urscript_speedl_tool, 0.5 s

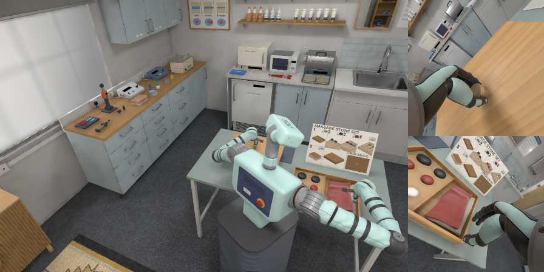R 760 1108 912, 0 100 -1, 58 1 82, 34, tips 13 16 105, 18 63 105, 3 63 105. L 323 1171 1519, 0 100 0, -40 0 -92, 22, tips 13 -21 105, 18 -57 107, 4 -55 107. Base. Camera 1296, -4 57 82, 100 6 0

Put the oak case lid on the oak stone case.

speedl(in_tool([0.000, 0.000, 0.000, 0.00, 0.00, 0.00]), a=5) # right
rq_move(147) # right
set_thumb([0.000, 0.000, 0.000]) # right
set_index([0.000, 0.000, 0.000]) # right
set_middle([0.000, 0.000, 0.000]) # right
speedl(in_tool([0.177, 0.092, 0.000, 0.01, 0.00, 0.01]), a=5) # left
rq_move(232) # left
set_thumb([0.000, 0.000, 0.000]) # left
set_index([0.000, 0.000, 0.000]) # left
set_middle([0.000, 0.000, 0.000]) # left
set_base([0.000, 0.000, 0.000])
